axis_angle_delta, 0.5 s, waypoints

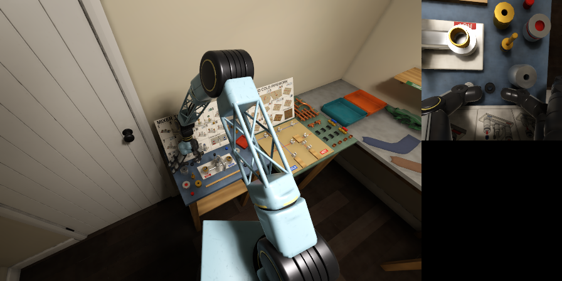R 568 330 20, -27 -7 -96, -45 89 7, 32, tips 0 -29 158, 30 120 161, 0 26 160, -30 125 157. Base. Camera 17 205 906, 64 1 -77, 1 -100 0

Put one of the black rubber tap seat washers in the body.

position: -0.1 0.0 -1.0; rotation: 0.30 -0.52 0.80 0.9; gripper: 3.1; thumb: 0.0 0.1 0.0; index: 0.0 0.4 -0.5; middle: 0.0 0.0 0.0; ring: 0.0 -0.1 0.0
